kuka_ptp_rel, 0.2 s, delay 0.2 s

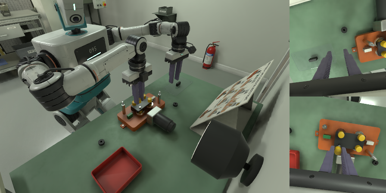R joints 101 23 -85 97 -79 98 -88, 432 -60 130, 0 0 -100, 29 96 0, 21. L joints 99 30 -83 79 -85 103 27, 528 171 136, 0 0 -100, -39 -92 0, 36. Torso joints 239. Base. Camera 692 -508 575, -35 69 -64, 89 45 -1

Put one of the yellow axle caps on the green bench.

R: PTP_REL {A1 -0.61, A2 6.58, A3 0.55, A4 4.64, A5 -0.08, A6 0.59, A7 -1.90}
R: GRIP(0.1)
L: PTP_REL {A1 0.01, A2 -1.54, A3 0.40, A4 1.74, A5 0.58, A6 -0.28, A7 4.17}
